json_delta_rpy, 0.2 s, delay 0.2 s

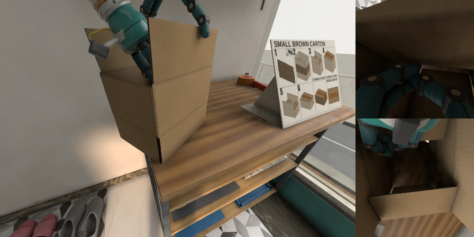R 564 1 266, 5 5 -100, 66 75 7, 126, tips 0 -102 125, 12 106 126, -12 106 126. L 488 13 172, 8 -48 -87, 75 61 -27, 0, tips 0 0 143, 12 -2 144, -12 -1 145. Base. Head -3 32. Camera 197 -5 257, 85 -4 -53, -5 -100 0

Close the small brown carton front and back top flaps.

{"right": {"position": {"x": -0.8, "y": -0.2, "z": -2.5}, "rotation": {"roll": -0.7, "pitch": 0.4, "yaw": 0.0}, "index": {"index_x": 0.0, "index_y": 0.7, "index_z": -1.3}, "middle": {"middle_x": 0.0, "middle_y": -2.2, "middle_z": 2.4}}, "left": {"thumb": {"thumb_x": 0.0, "thumb_y": 0.8, "thumb_z": 1.1}, "middle": {"middle_x": 0.0, "middle_y": -0.5, "middle_z": 1.1}}}
